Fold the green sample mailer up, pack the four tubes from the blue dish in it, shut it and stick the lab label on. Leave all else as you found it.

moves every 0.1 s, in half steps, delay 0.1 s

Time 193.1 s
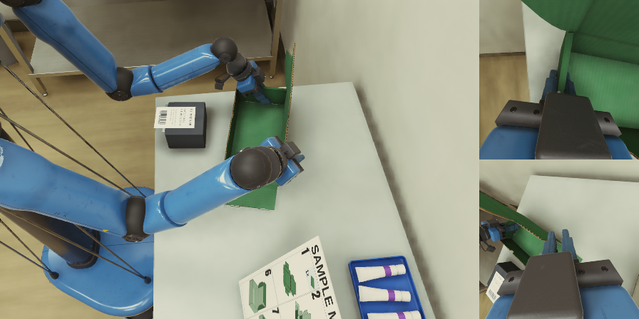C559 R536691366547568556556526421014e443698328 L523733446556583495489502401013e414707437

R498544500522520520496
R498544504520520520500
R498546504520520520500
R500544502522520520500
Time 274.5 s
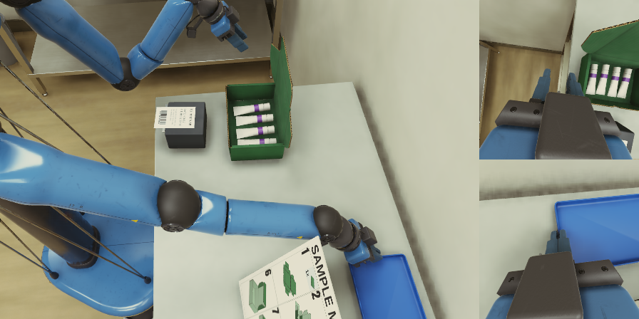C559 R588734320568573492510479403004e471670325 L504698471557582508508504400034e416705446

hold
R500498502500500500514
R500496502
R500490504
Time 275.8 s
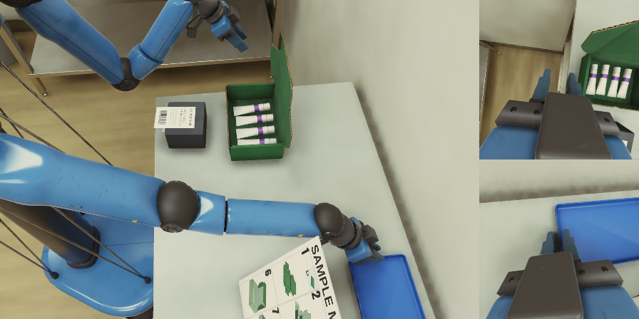C559 R588732321568573491510479403018e470671326 L504698471557582508508504400034e416705446

R500474500e502472500 L500474500e500474500
R500458500e500460500 L500458500e504460500
R498450500e498462500 L498450500e506456503
R498448500e498462500 L498448500e506456503
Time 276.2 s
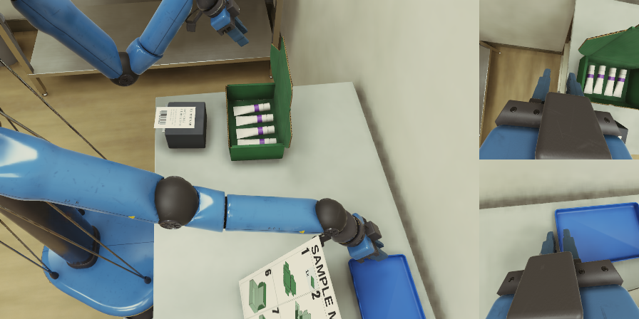C559 R588725321568573491510479403018e470666326 L504691471557582508508504400034e417700446

R498454500e500460500 L500454500e504458500
R498462500e502456500 L500460500e500460500
R500472500e504452500 L500472500e492462497
R500484500 L500486500
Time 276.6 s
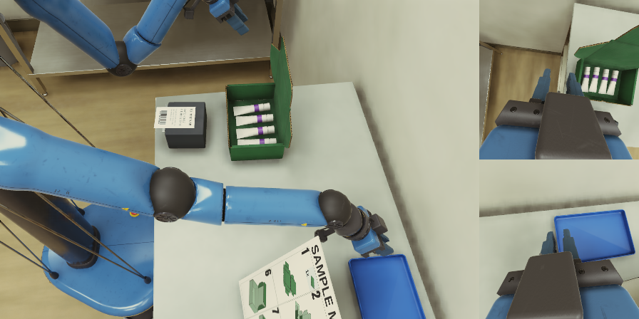C559 R588715321568573491510479403018e470655326 L504681471557582508508504400034e417688446

hold
hold
L500498500
hold
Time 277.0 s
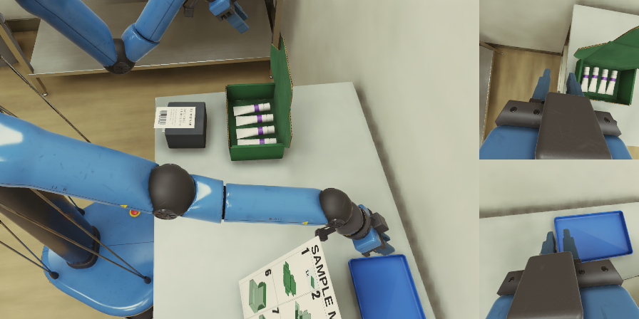C559 R588714321568573491510479403018e470654326 L504681471557582508508504400034e416688446

R498498502500500500505
R490492515500496502500
R479486532500492504500 L500498500500502500500
R474482540500488504500 L506500501500512500500
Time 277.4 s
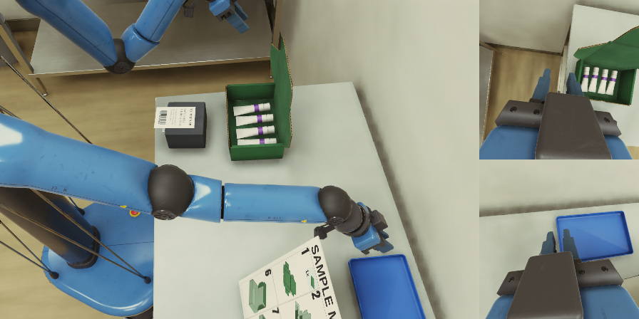C559 R586713324567574493514479403021e467658327 L504681471557582507507504400034e417688446

R474480540498486504504 L512504501500522500500
R469478543497480506500 L514506501498528500500
R463478546497474508500 L514506499498530500500
R461476546497470508500 L516506500500530500500
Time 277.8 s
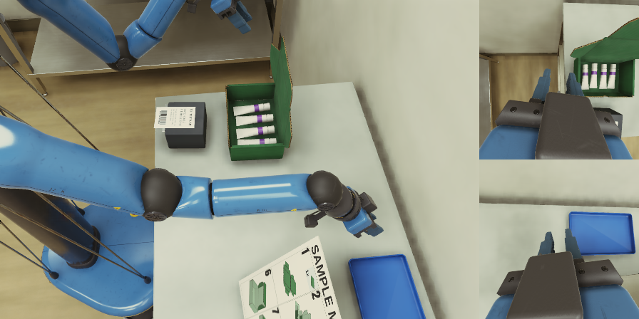C559 R579708334564576502529478407025e461665329 L507682471557582495488503401034e419686449

R461476544497468510504 L516506500500530500503
R461476544497468510500 L514506499498528500500
R461476546497468510500 L514506499498528500500
R459478548497466512500 L514506501500530500496
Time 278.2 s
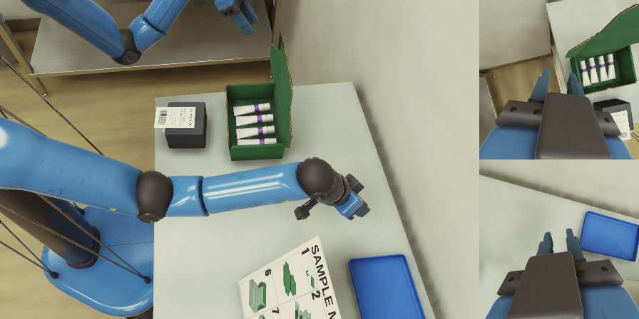C559 R571703342558580513549478416029e459668329 L510684471555582484468502405037e421685452

R459476548497466512500 L514504501500530500500
R459472544497468510500 L512506499498528500500
R458470540497466510505 L512506499498528500505
R454470539497466512500 L512506501500530500500
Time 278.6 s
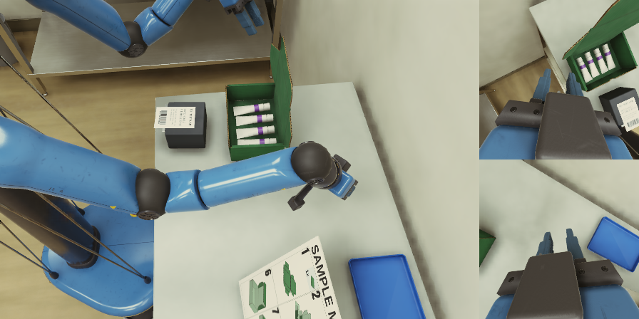C559 R561697354546585525572481434029e458669331 L514685471549581469446502416032e426681457

R452468539497466512500 L512504501500530500500
R454468539497466510500 L512504501500528500500
R456468540497466510500 L512506501500528502500
R454470539497466512500 L515510495500528502500
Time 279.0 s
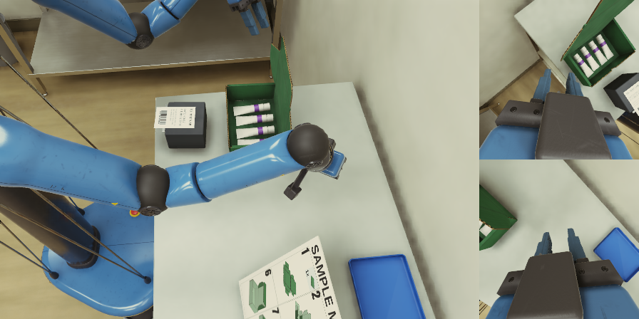C559 R552691361534589532586485452034e458668333 L516686472542582460430501429032e430677460

R454470539497466512500 L515512488498526500500
R454468539497466512500 L514512485498524500500
R454468537497466512503 L514512485500524500500
R461486542497468512500 L514512485500524500500
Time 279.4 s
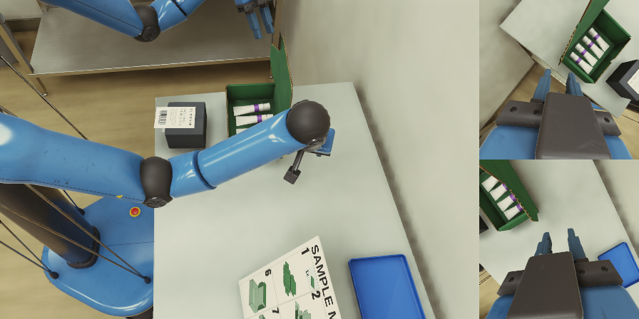C559 R542685370517592536597491476034e460666336 L519689469533581452417500444032e435673462

R473506547497470510500 L513514487500524500500
R477516550497470510500 L515514488500526500500
R479516546497472508495 L515512488500524500500
R487510529500484504500 L509506491500514500500
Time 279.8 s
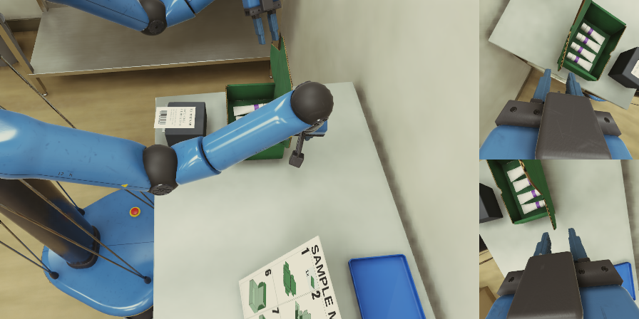C559 R535686381500593536600499502037e463661343 L523693466521581446407500463032e442666463

R495502510
R498498500500500500505 L498498500
R498498498500500500500 L498498500500500498500
hold
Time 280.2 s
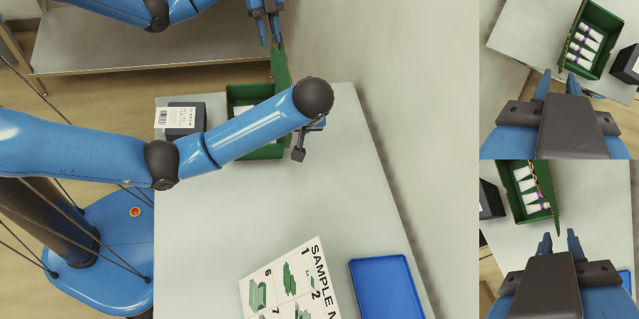C559 R534687383499593536600500504032e463661343 L524693466521581445406500465032e443666463

hold
hold
hold
R499514506 L503512490
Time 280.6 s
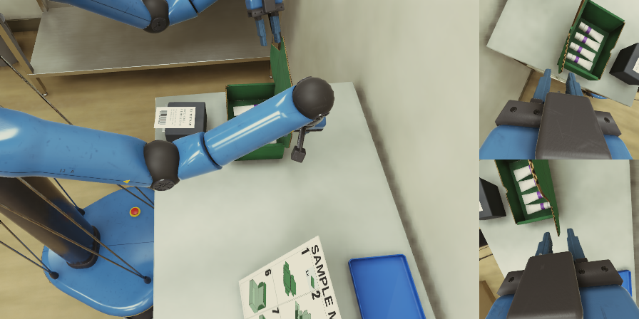C559 R534687383499593536600500504032e463661343 L524693466521581445406501465032e443666463

R499528512 L506526483
R499534514 L508532479
R501534512 L508530477
R501534512 L508528477
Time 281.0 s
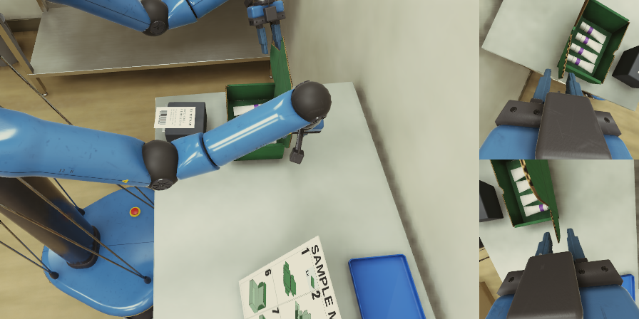C559 R534693385499593536600500504032e462662344 L525699462521581445406501465032e442667461

R499532512 L506526481
R499518508 L503516488500500500500
hold
hold
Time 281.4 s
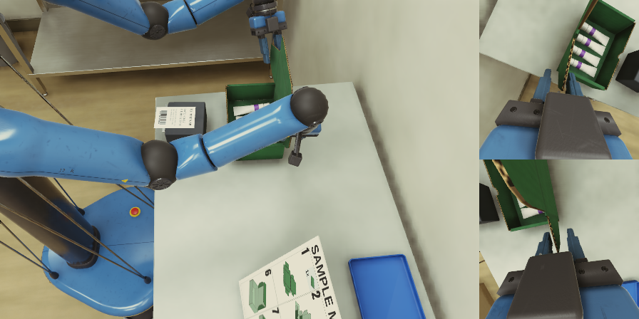C559 R535698387499593536600500504032e461663345 L526703459521581445406500465032e442668459

R500498500500500500468 L500498500500500500468
L500500500
hold
hold
hold
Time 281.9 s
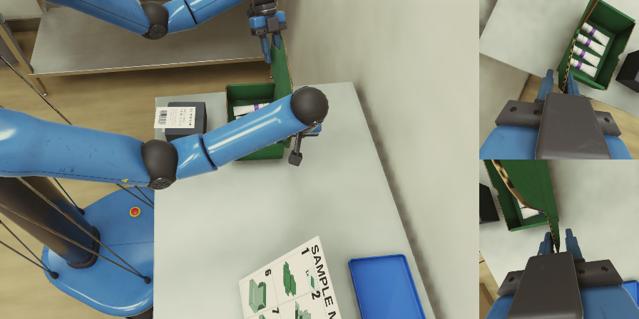C559 R535698387499593536600500504019e461663345 L526703459520581445406500465017e442668459

hold
hold
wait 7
R494500499500510498500 L498498502500492500500
R490500499500522498500 L496498502500482498500
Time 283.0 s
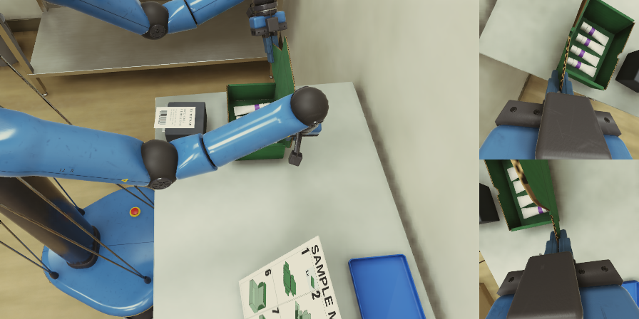C559 R535698387499593536600500504007e461663345 L526703459520581445406500465006e442668459

R486500499500528500500 L492496499500476498500
R486502499500532500500 L490496497500472500500
R486502501500534500500 L490498495500470500500
R488500501500536502500 L490498495500470500500
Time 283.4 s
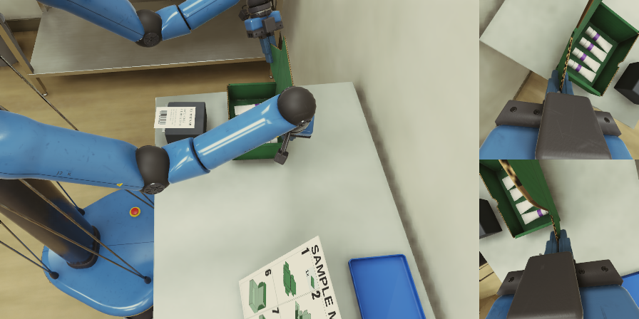C559 R532698387507593536599499484007e456669344 L525703458530581449413500450006e437674456

R488502503500536502500 L490498495500472500500
R490502503498536500500 L491500493500472500500
R489502505498536502500 L491500493500470500500
R489502505500536502500 L491500491500470500500
